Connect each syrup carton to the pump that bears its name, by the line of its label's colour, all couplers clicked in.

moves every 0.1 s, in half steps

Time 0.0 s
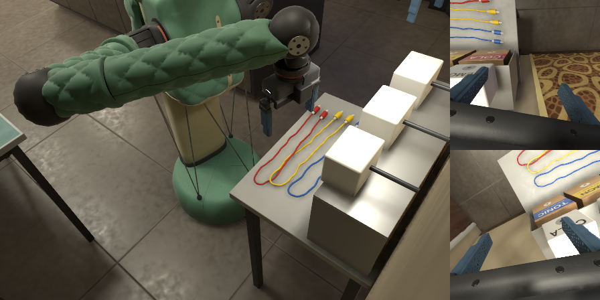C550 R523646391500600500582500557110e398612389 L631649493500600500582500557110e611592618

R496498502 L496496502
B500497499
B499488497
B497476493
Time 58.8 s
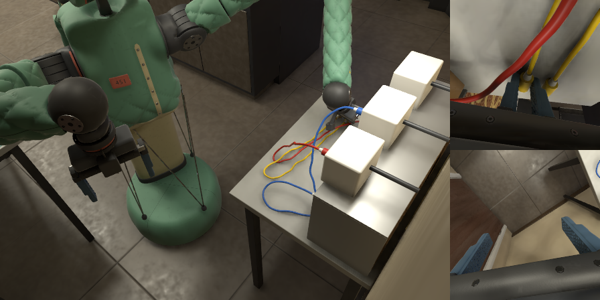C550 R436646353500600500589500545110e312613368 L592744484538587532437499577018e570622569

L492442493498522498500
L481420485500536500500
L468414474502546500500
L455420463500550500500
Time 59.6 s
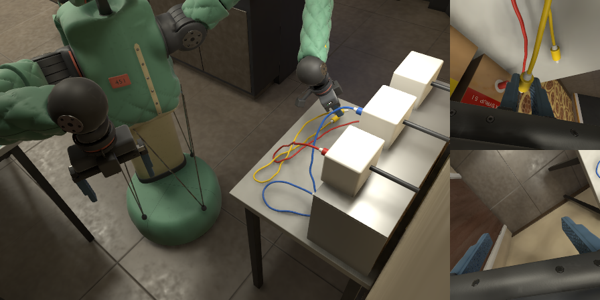C550 R436646353500600500589500545110e312612368 L575719467550586502497499600018e561606575

L447494428500550500500e511500453
L453510422498550500500e516506441
L460522417498550502500
L478532416498550502500
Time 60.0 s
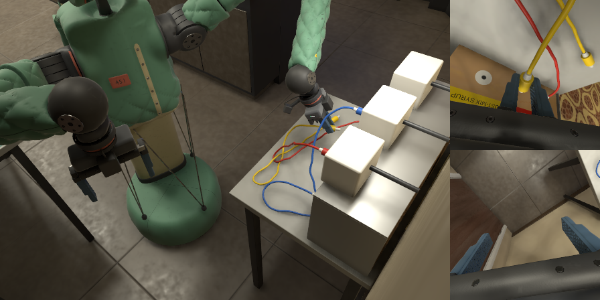C550 R436646353500600500589500545110e312612368 L567722452548586486529499596018e564606565

L494538417498550500500
L507540424498544500500
L517536437498536500500
L517526457500526500500
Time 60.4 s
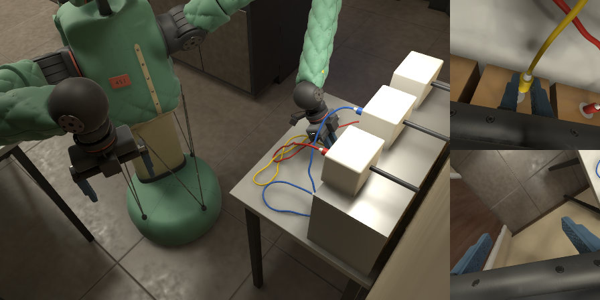C550 R436646353500600500589500545110e312612368 L569731435541586470560499580018e567610554

L514516471500518500500
L507506486
L502500496498502500500
hold
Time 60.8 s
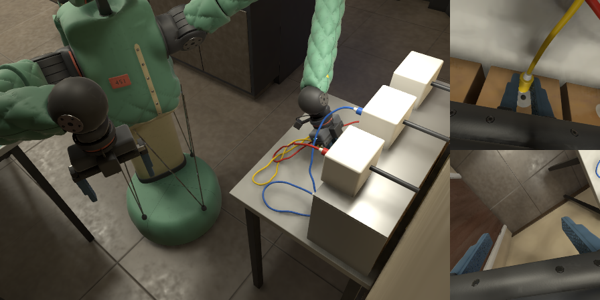C550 R436646353500600500589500545110e312612368 L570733432539586468564500576018e568611551

hold
hold
L502496502
L506496500e499494482
L508494501500500502500
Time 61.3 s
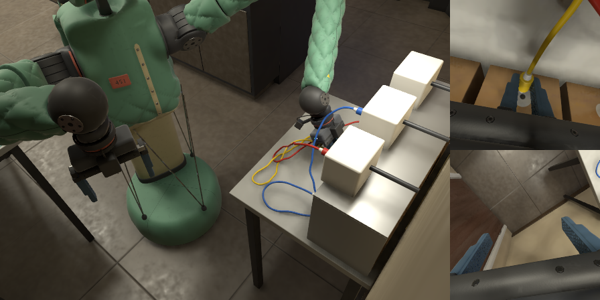C550 R436646353500600500589500545110e312612368 L571733432539586468564500577018e568611551

L508494501
L508494499500500500500
L508494499
L508494497
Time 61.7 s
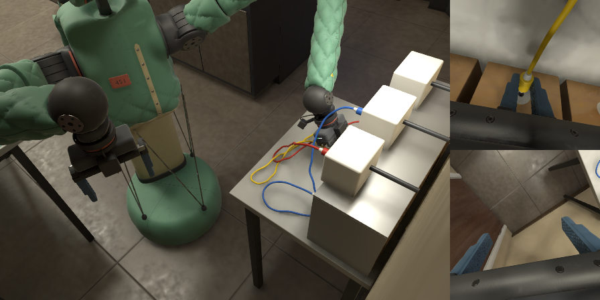C550 R436646353500600500589500545110e312612368 L573733431538587468564500576018e568611552

L508496497
L506496494
L504496494
L506494494
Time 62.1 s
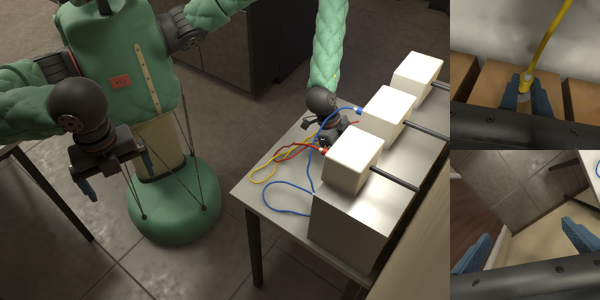C550 R436646353500600500589500545110e312612368 L575733430538587468564500576018e568611550

L506496494
L506496494
L506496494
L508496495
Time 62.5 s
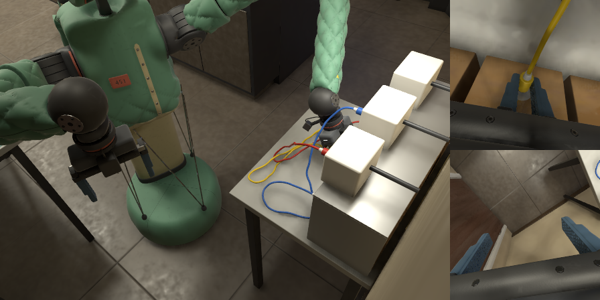C550 R436646353500600500589500545110e312612368 L577732429538587468565500576018e568610549

L509496493
L509496493
L509496493
L513496491
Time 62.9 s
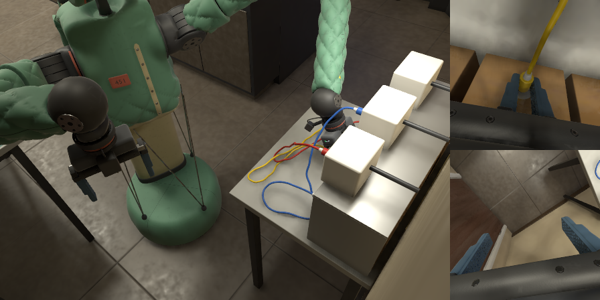C550 R436646353500600500589500545110e312612368 L578732428537587468565500576018e568610548

L515496489
hold
hold
L502496500
L496496506
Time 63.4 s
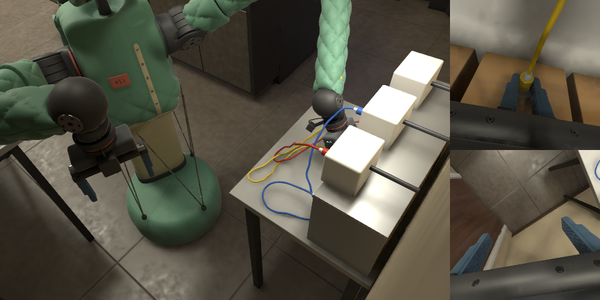C550 R436646353500600500589500545110e312612368 L579732427537587468565500576018e568610547

L494496506
hold
hold
L494496506500500500514
